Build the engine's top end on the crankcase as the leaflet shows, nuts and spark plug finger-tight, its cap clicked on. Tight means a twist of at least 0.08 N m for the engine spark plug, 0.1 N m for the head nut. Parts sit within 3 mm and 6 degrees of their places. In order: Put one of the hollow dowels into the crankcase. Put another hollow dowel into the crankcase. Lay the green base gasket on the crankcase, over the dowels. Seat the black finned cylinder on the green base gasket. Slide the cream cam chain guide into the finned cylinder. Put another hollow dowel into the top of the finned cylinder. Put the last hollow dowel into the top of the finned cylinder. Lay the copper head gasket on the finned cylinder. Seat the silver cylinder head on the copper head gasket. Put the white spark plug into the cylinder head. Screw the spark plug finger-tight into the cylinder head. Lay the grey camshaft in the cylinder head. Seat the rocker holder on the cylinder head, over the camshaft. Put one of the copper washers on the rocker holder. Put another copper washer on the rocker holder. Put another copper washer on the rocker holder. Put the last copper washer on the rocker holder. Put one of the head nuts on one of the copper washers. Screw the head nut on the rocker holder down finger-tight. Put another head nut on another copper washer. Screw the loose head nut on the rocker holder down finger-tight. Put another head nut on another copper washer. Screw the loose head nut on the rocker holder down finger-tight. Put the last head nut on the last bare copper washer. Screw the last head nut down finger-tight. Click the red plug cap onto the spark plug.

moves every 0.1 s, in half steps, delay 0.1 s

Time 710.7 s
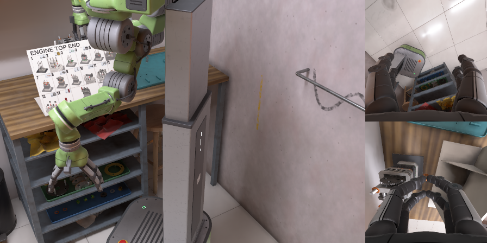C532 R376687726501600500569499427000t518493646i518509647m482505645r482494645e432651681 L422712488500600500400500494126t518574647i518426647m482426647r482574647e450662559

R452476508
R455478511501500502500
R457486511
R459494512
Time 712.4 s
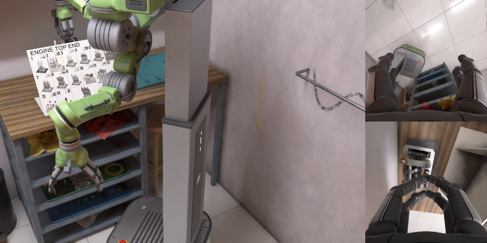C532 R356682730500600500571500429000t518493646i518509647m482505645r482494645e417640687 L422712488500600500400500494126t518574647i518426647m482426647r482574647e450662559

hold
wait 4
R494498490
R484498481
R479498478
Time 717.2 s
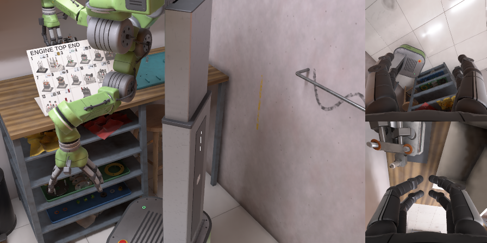C532 R346685710496600496569500428010t518487646i518513647m482513647r482487646e415643678 L421712488500600500400500494126t518574647i518426647m482426647r482574647e450662559

R517472554467516537500
R525462570463522543500
R543462586464524540500
R560464597468526534500
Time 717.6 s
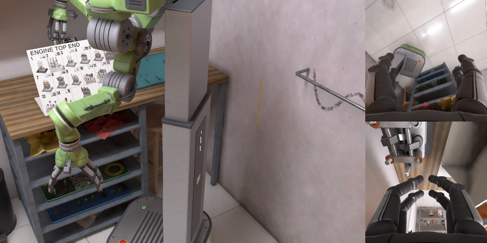C532 R348680720471593476560498420009t518488646i518513647m482513647r482487646e424644689 L421712488500600500400500494126t518574647i518426647m482426647r482574647e450662559

R574480595475526525500
R585494589482524516500
R590510581488522507500
R593520573489520500500e553512531
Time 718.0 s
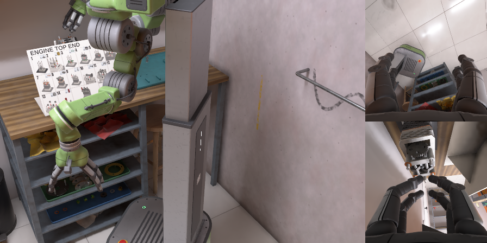C532 R362675740449580467545492411009t518488646i518513647m482513647r482487646e438646701 L422712488500600500400500494126t518574647i518426647m482426647r482574647e450662559

R596530563491518495500e549512526
R598536558494518490500e546508523
R602540550494516485500e543506517
R603544543495516483500e543508515
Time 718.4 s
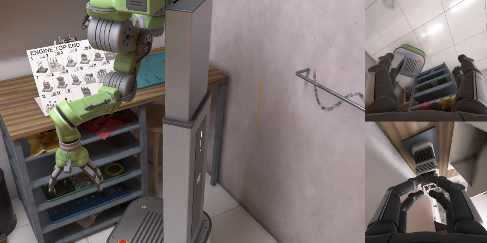C532 R382681755447579470532485406009t518488646i518513647m482513647r482487646e448648706 L422712488500600500400500494126t518574647i518426647m482426647r482574647e450662559

R605544536495516483500e539510512
R607546531495514481500
R608546524494514479500
R611546519494514479500
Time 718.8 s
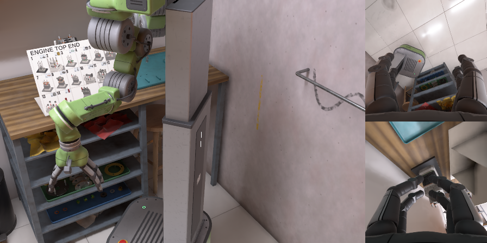C532 R404691764453584472519478404009t518488646i518513647m482513647r482487646e457650709 L422712488500600500400500494126t518574647i518426647m482426647r482574647e450662559

R611544514493514477500
R611542508493512477500
R611540503495512476500
R613540498492512475500
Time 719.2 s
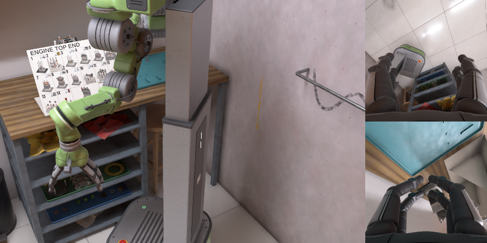C532 R428701768464589471505471404009t518488646i518513647m482513647r482487646e465651710 L422712488500600500400500494126t518574647i518426647m482426647r482574647e450662559

R614538494492514475500e534498499 Le500502500
R615536491492514475500
R615534487493514477500
R616532484493516477500
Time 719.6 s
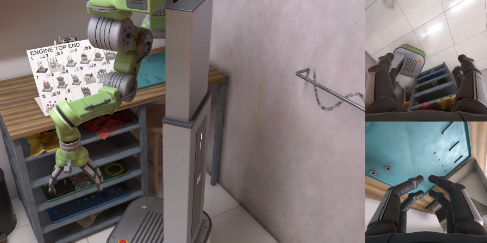C532 R452710767477592469490466407009t518488646i518513647m482513647r482487646e473652710 L422711488500600500400500494126t518574647i518426647m482426647r482574647e450662559

R616528482495516476500
R614526479495518476500
R615524476495520476500
R615524476498522477500
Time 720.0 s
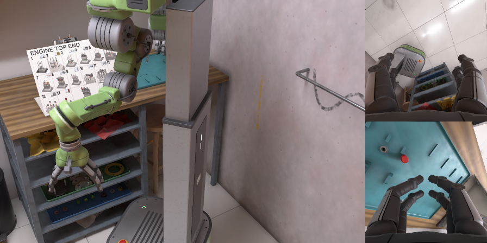C532 R477717764488593467473465411009t518488646i518513647m482513647r482487646e481655708 L422712488500600500400500494126t518574647i518426647m482426647r482574647e450662559

R616522478502526478500
R617520480506530478500
R617520486516534481500
R613518496526538483500
